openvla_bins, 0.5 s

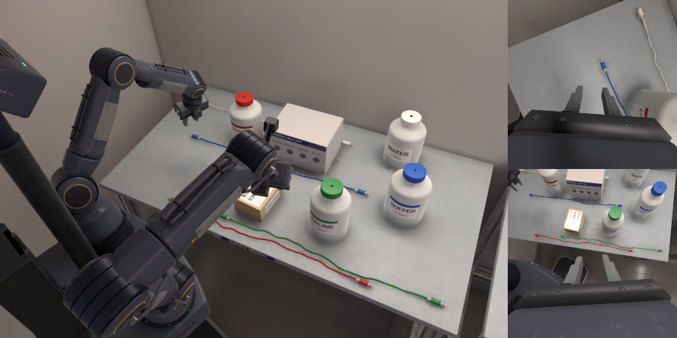R 35 31 933, 18 24 95, 97 14 -22, 36. L -232 -181 1551, -17 41 90, 82 -44 36, 36. Base. Camera 1176, -7 -68 -73

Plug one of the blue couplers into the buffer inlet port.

130 144 118 131 111 106 84 123 137 194 127 79 77 83 128 128 128
